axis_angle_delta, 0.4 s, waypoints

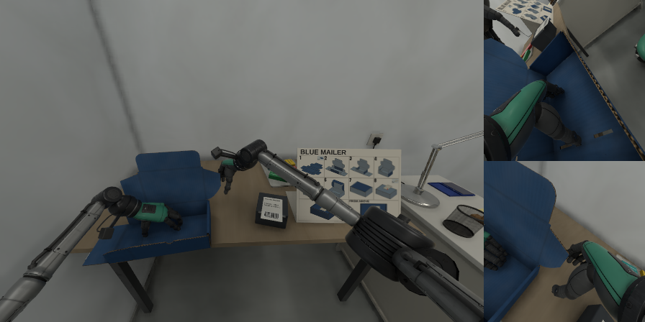R 655 7 905, -5 27 -96, 96 27 2, 59, tips 15 10 125, 21 84 126, 4 84 125, -12 85 122, -28 87 109. L 578 238 764, 13 1 -99, -18 98 -1, 96, tips 16 11 123, 20 -102 125, 4 -105 124, -12 -105 122, -28 -103 103. Base. Camera 160 -11 1290, 86 -9 -50, -9 -100 1

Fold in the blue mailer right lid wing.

right position: -5.9 1.4 -1.8; rotation: 0.33 -0.94 0.07 5.1; gripper: 6.0; thumb: 0.0 -0.1 0.0; index: 0.0 0.0 0.0; middle: 0.0 0.0 0.0; ring: 0.0 0.0 0.0; little: 0.0 0.0 0.0
left position: -0.2 0.5 -2.3; rotation: -0.10 0.98 -0.18 1.2; gripper: 9.5; thumb: 0.0 -0.2 0.1; index: 0.1 -0.2 -0.1; middle: 0.1 0.2 0.1; ring: 0.0 0.0 0.0; little: 0.0 0.0 0.0
